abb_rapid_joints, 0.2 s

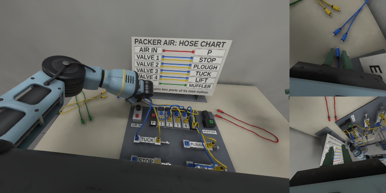R joints 102 84 -70 75 134 -88 -77, 464 -519 251, 26 70 -67, -94 34 0, 25. L joints 113 7 -121 79 68 -90 -39, 569 153 23, 28 59 -76, 90 -44 0, 26. Torso joints 436. Base. Head 5 50. Camera 175 7 523, 64 6 -76, 9 -100 0
T_ROB_R: MoveAbsJ [101.7,84.4,-69.5,74.6,133.6,-88.2,-77.2], vmax, fine, tool0;
T_ROB_R: g_MoveTo 25.1;
T_ROB_L: MoveAbsJ [113.0,7.4,-121.1,78.5,68.2,-90.3,-38.6], vmax, fine, tool0;
T_ROB_L: g_MoveTo 25.7;
Set_torso [436.0];
Set_base [0.0,0.0,0.0];
Set_head [5.4,49.9];

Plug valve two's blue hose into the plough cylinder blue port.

T_ROB_L: MoveAbsJ [112.9,7.3,-121.1,78.4,68.1,-90.2,-38.6], vmax, fine, tool0;
T_ROB_L: g_MoveTo 28.0;
